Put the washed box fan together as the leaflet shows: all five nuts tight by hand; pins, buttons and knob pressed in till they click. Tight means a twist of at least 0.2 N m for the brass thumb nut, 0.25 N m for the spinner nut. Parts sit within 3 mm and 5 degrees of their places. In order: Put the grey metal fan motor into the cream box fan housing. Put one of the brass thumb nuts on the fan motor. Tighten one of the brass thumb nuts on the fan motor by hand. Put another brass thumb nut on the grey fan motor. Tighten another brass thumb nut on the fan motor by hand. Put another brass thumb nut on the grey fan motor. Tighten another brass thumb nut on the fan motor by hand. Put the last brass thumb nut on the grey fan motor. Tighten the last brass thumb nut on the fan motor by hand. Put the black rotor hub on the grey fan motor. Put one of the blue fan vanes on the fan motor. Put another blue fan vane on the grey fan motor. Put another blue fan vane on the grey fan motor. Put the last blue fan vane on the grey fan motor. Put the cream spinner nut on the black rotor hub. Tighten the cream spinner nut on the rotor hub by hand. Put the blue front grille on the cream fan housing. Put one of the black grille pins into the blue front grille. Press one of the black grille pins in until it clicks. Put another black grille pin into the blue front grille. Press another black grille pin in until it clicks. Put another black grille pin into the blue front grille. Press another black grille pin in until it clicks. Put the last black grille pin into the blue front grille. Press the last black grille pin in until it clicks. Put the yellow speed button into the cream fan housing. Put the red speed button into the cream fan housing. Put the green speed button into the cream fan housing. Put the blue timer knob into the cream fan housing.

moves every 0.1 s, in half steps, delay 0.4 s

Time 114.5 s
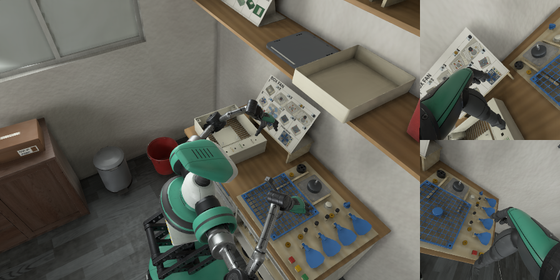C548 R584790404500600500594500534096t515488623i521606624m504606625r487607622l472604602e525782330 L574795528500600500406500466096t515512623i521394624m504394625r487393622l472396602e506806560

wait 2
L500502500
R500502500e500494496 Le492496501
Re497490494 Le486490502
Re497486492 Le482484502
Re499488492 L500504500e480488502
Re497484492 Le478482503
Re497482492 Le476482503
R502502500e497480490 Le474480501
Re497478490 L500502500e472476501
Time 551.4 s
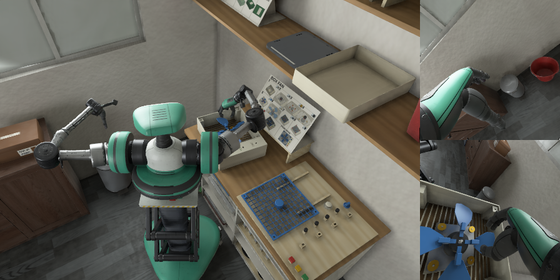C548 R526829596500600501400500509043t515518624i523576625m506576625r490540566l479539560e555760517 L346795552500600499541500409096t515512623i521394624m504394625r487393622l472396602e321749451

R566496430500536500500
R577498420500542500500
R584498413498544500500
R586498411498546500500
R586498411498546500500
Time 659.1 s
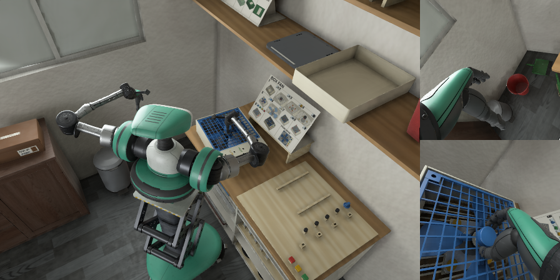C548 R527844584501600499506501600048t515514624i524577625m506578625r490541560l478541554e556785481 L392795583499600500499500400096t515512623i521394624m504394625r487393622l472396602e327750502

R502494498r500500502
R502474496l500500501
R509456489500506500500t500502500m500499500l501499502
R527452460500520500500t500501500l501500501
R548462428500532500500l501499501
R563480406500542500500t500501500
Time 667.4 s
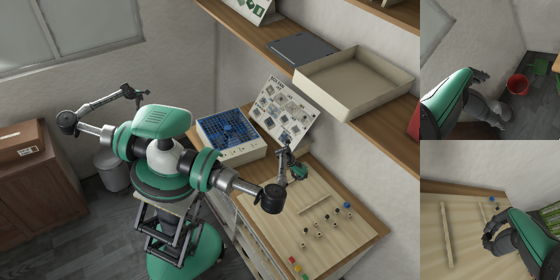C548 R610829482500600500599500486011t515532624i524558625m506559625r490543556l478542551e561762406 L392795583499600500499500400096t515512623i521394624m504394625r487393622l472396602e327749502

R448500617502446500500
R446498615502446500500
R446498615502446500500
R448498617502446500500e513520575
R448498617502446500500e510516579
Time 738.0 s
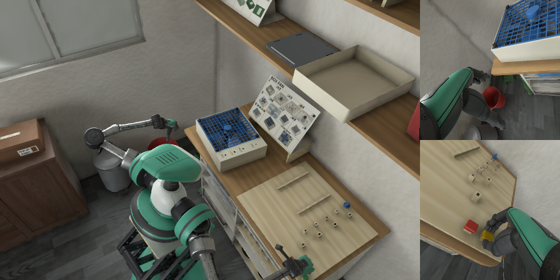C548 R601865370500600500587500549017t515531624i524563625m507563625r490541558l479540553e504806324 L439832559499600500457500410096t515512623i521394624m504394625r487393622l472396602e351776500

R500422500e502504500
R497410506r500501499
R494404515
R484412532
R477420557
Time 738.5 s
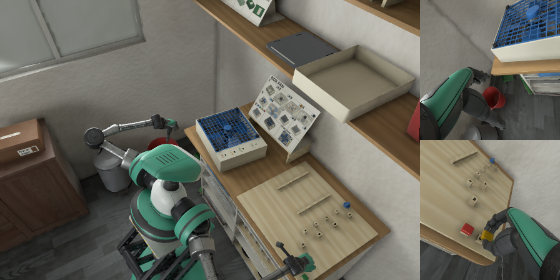C548 R601853370500600500587500549017t515531624i524563625m507563625r490542556l478542551e504806324 L439832559499600500457500410096t515512623i521394624m504394625r487393622l472396602e351775500

R467440581500502500500
R458464600e525496509
R453484612e534498512
R454496616500502500500e547502519
R452498617500502500500
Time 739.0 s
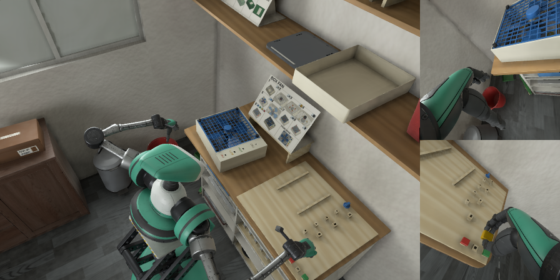C548 R595830384500600501588500548017t515531624i524563625m507563625r490543556l478542551e507804325 L439832559499600500457500410096t515512623i521394624m504394625r487393622l472396602e351775500

R452500617
R452500619500502502500
R452500619
R452500619
R452500619502502500500
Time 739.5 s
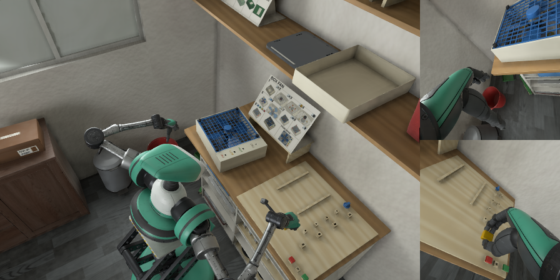C548 R583829413500600500588500547017t515531624i524563625m507563625r490543556l478542551e520804330 L439832559499600500457500410096t515512623i521394624m504394625r487393622l472396602e351775500

R450500619
R450500619e580500613
R452498619500502500500
R452498617
R450502619
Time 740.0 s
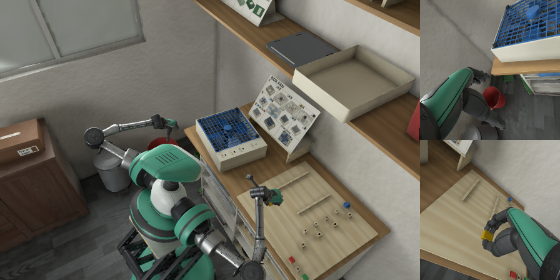C548 R570829445500600500589500545017t515531624i524563625m507563625r490543556l478542551e544806351 L439832559499600500457500410096t515512623i521394624m504394625r487393622l472396602e351775500

R450500619502502500500e529492638
R450498619e514486633
R450498619e502488631
R450498619500502500500e488486630
R450502617
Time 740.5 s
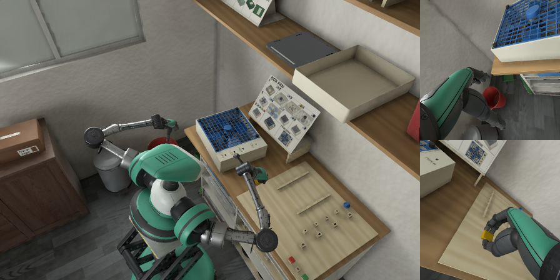C548 R555830480500600500590500543017t515531624i524563625m507563625r490543556l478542551e557805387 L439832559499600500457500410096t515512623i521394624m504394625r487393622l472396602e351775500

R452498617
R452500619502500500500
R451500615e446472603
R454502604502502500500e442464588
R465504581e450478567
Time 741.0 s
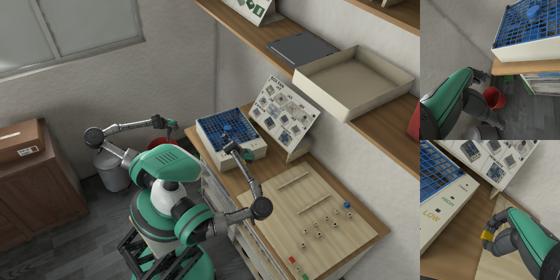C548 R543830508500600499591501542017t515531624i524563625m507563625r490543556l478542551e552801422 L439832559499600500457500410096t515512623i521394624m504394625r487393622l472396602e351775500

R480512553e467498542
R491514527e484506520
R499510510e497506504
hold
hold
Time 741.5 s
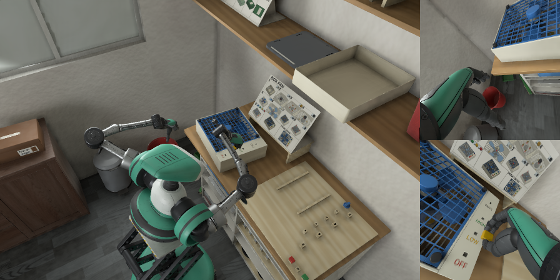C548 R532831533500600499591500541017t515531624i524563625m507563625r490543556l478542551e538796443 L439832559499600500457500410096t515512623i521394624m504394625r487393622l472396602e351775500

hold
R506508501
R510516503500502502500
R512520503
R510516503500502500500
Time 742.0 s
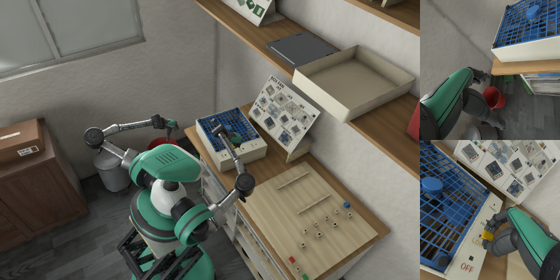C548 R532832534500600500591500541017t515531624i524563625m507563625r490543556l478542551e538797444 L439832559499600500457500410096t515512623i521394624m504394625r487393622l472396602e351775500

R506510503
hold
hold
hold
R502502498500502500500
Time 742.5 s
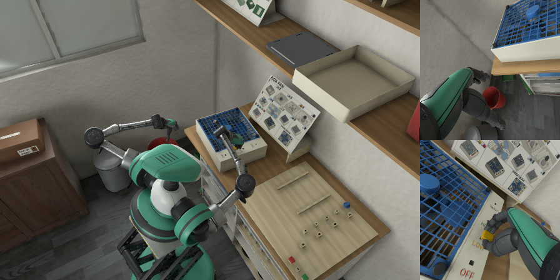C548 R535836535500600500592500540017t515531624i524563625m507563625r490543556l478542551e538799444 L439832559499600500457500410096t515512623i521394624m504394625r487393622l472396602e351775500

R502506498500504500500
R502508500
R500506500500502500500
R500504500
R500504500
R500504500
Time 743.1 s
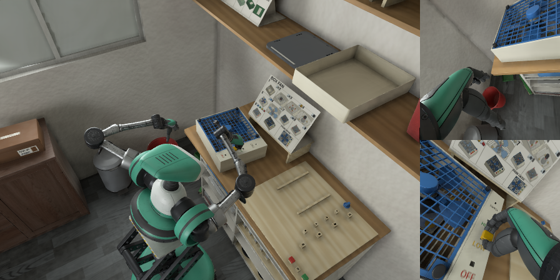C548 R535837535500600500592500538017t515531624i524563625m507563625r490543556l478542551e538800444 L439832559499600500457500410096t515512623i521394624m504394625r487393622l472396602e351775500

R500504500
R500504500
R500506498
R500506498
R500506500
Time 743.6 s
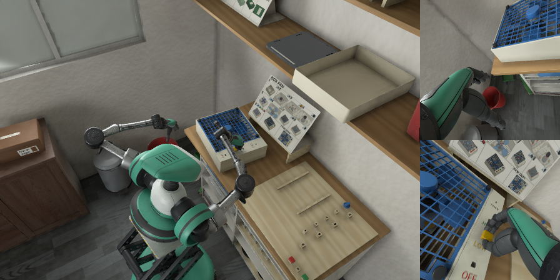C548 R535839535500600500593500538017t515531624i524563625m507563625r490543556l478542551e538800444 L439832559499600500457500410096t515512623i521394624m504394625r487393622l472396602e351775500

R500506500
R500506500
R500506500
R500506500
R500504500
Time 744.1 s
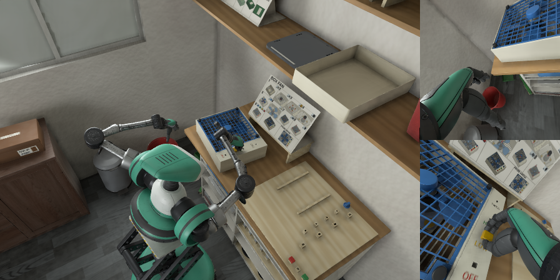C548 R535841535500600500593500538017t515531624i524563625m507563625r490543556l478542551e538801444 L439832559499600500457500410096t515512623i521394624m504394625r487393622l472396602e351775500

R500504500
hold
hold
R500500500t501513496i499493498m499494498
R500498500t500505499i500498500m500498500
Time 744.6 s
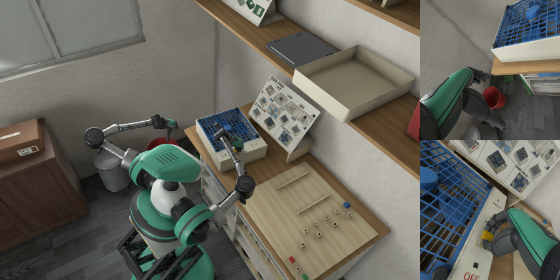C548 R535842535500600500593500538017t515531624i524562625m507563625r490543556l478542551e538802444 L439832559499600500457500410096t515512623i521394624m504394625r487393622l472396602e351775500

R500496500t500499500i500501500m500501500
Ri500501500
Rt500499500i500502500m500502500
Rt500498500i500502500m500502500
Rt500496500i500504500m500504500
hold
Ri500503500m500503500r500500503l500499501
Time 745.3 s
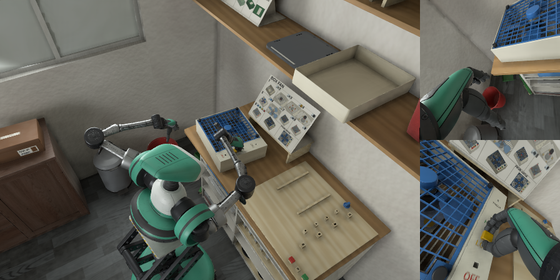C548 R535842535500600500593500538022t515528624i524565626m507565625r490543556l478542551e538802444 L439832559499600500457500410096t515512623i521394624m504394625r487393622l472396602e351775500

R500496498r500499504l501498505
R503478492r500498507l500499504
R508462481r500499504l500499502
R520468447r500500503l500500502e533482456
R532484414500498500500i500501500m500501500r500500502e555492421
R543494390r500500502e562502398
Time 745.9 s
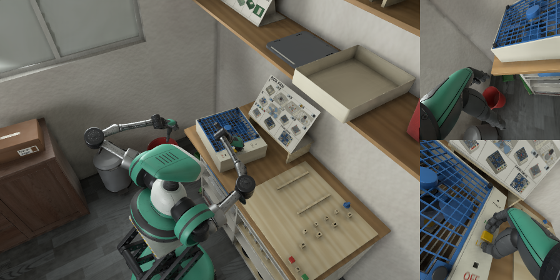C548 R535841534500600500593500538029t514524624i524569626m507569625r490542559l478540554e539801443 L439832559499600500457500410096t515512623i521394624m504394625r487393622l472396602e351775500

R546498380500498500500t500499500r500500502l501500502e557508386
R546500380500496500500e546510382
R546500380498496500500r500499501e535510375
R546500378l500500501e523510372
R546500378498498500500i500501500e510510370
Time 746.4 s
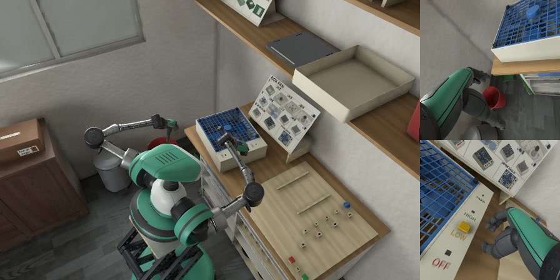C548 R544835512500600501592500539031t514524624i524570626m507570625r490541565l478540557e552800423 L439832559499600500457500410096t515512623i521394624m504394625r487393622l472396602e351775500

R546502378498498500500e498512365
R546502378498496500500e482510367
R546500380e469510363
R544500380498498500500t501499500m500501500e454504371
R544502380498498500500
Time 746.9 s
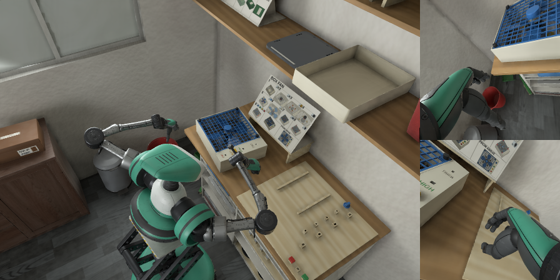C548 R555835483500600501591499541032t514524624i524571626m507570625r490540566l479540559e557803388 L439832559499600500457500410096t515512623i521394624m504394625r487393622l472396602e351775500

R544500380498496500500
R544502380
R546500382498498500500t500499500i500501500
R546498382e409506416
R544500380500498500500m500501500e407508431
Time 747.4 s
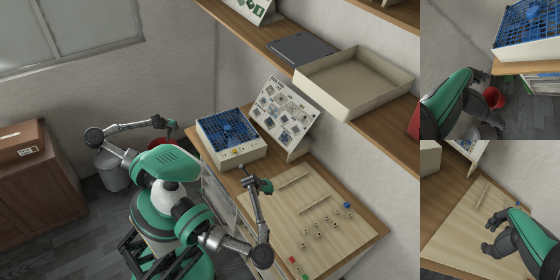C548 R568836451500600501590500544033t515523624i524571626m507571625r490540566l479540559e544805352 L439832559499600500457500410096t515512623i521394624m504394625r487393622l472396602e351775500

R544500380500496500500e411508444
R546498380e420506457
R544500382498498500500e432506468
R544502384e443506477
R543518390500498500500e454508483
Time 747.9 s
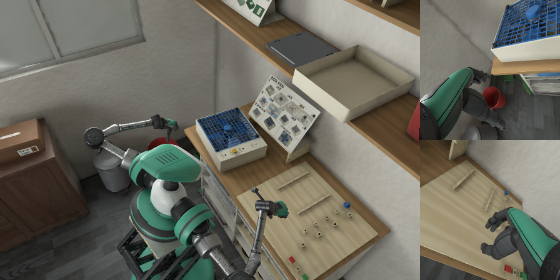C548 R580836418500600501589500546035t515522624i524572626m507572625r490540566l479540559e520806330 L439832559499600500457500410096t515512623i521394624m504394625r487393622l472396602e351775500

R539536403500496500500e462508488
R526560430e471504491
R515578460e479504494
R508568483
R502552496
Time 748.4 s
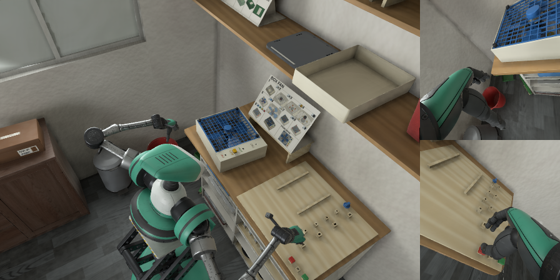C548 R592838388500600501588500548035t515522624i524572626m507572626r490540566l479540559e505808324 L439832559499600500457500410096t515512623i521394624m504394625r487393622l472396602e351775500

R500526502
hold
hold
hold
R500518502
